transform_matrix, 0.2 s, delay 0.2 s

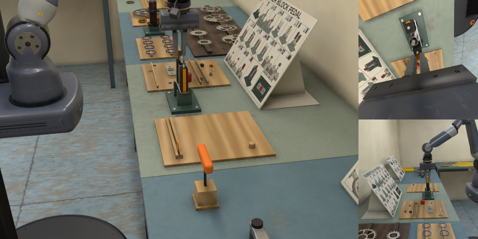R 482 55 1007, 0 0 -100, -100 -1 0, 11. Base. Camera 295 -1205 1456, 13 87 -47, 99 -15 -2
matrix: 0.006 -1.000 0.004 0.482 -1.000 -0.006 0.000 0.055 0.000 -0.004 -1.000 1.007; gripper: 0.011
base: 0.000 0.000 0.000

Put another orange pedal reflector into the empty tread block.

matrix: 0.006 -1.000 0.003 0.482 -1.000 -0.006 -0.001 0.055 0.001 -0.003 -1.000 1.000; gripper: 0.010
